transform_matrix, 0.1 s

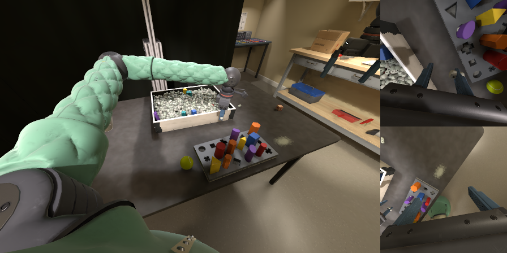R 834 -304 398, 0 0 -100, 0 -100 0, 110. L 725 103 159, -1 0 -100, -100 -4 1, 48. Base. Head 24 42. Camera 140 33 593, 67 30 -68, 41 -91 0
right matrix: 1.000 0.000 -0.002 0.834 0.000 -1.000 -0.001 -0.304 -0.002 0.001 -1.000 0.398; gripper: 0.110
left matrix: 0.045 -0.999 -0.007 0.725 -0.999 -0.045 0.003 0.103 -0.004 0.006 -1.000 0.159; gripper: 0.048
base: 0.000 0.000 0.000
head: 0.423 0.736

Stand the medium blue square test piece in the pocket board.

right matrix: 1.000 0.000 -0.003 0.834 0.000 -1.000 -0.001 -0.304 -0.003 0.001 -1.000 0.399
left matrix: 0.125 -0.992 0.001 0.780 -0.992 -0.125 0.003 0.110 -0.003 -0.001 -1.000 0.155
